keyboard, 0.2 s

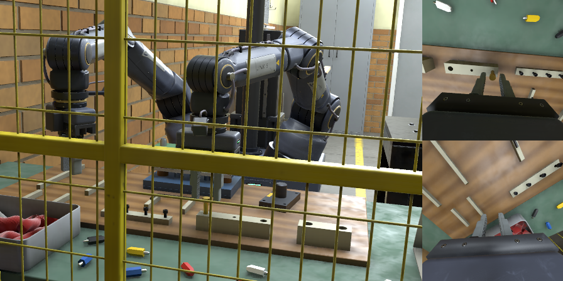R -268 271 1025, 1 100 0, 71 0 -70, 26. L 3 296 954, 0 100 0, -97 0 26, 30. Base. Camera 376, 1 20 98, 100 -4 0

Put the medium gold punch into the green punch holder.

L> x30
